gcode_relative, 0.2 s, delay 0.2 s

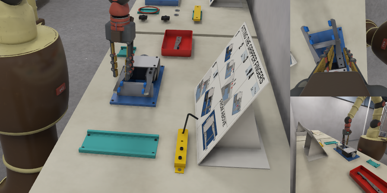R 463 5 86, 0 -2 -100, -100 -6 0, 36. Base. Camera 984 -1097 691, -32 80 -50, 93 36 -1

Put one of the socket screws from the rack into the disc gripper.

G91 G1 X-0.5 Y0.5 Z11.5
